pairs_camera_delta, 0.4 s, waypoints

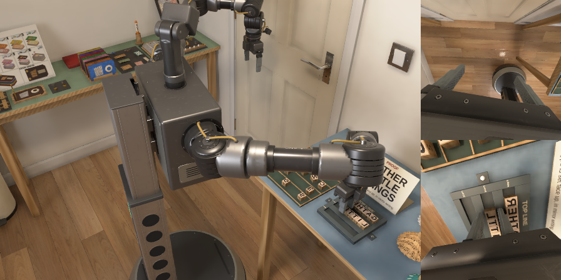R 472 232 1327, 4 78 63, 85 -36 39, 31. L 194 -352 1760, 4 78 63, 36 58 -73, 110. Base. Camera 1070, -4 -77 -63

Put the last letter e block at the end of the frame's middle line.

R: position x=-34 y=-42 z=+6 rotation rx=+0.1 ry=-0.3 rz=-0.3 | L: position x=+0 y=+0 z=+0 | base forward=+0 left=+0 turn_left=+0.0
